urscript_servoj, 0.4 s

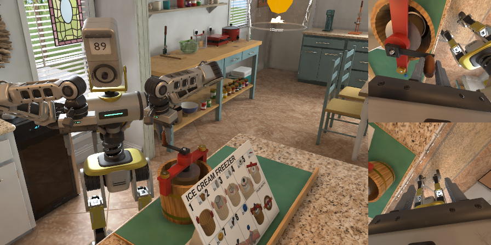R joints 131 35 -101 97 -56 98 67, 397 -136 322, 0 0 -100, -9 -100 0, 69. L joints -47 147 73 103 -51 102 9, 354 151 296, -14 16 -98, -82 -57 3, 25. Torso joints 480. Base. Camera 1357 -123 824, -86 30 -41, 33 94 0
servoj([2.2783, 0.6124, -1.7669, 1.6934, -0.9741, 1.7183, 1.1616]) # right
rq_move(95) # right
servoj([-0.8212, 2.5579, 1.2693, 1.7969, -0.8825, 1.7850, 0.1650]) # left
rq_move(197) # left
set_torso([0.480])
set_base([0.000, 0.000, 0.0000])

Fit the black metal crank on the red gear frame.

servoj([-0.8264, 2.5558, 1.2629, 1.8085, -0.8891, 1.7722, 0.1687]) # left
rq_move(255) # left
set_base([0.000, 0.000, 0.0004])
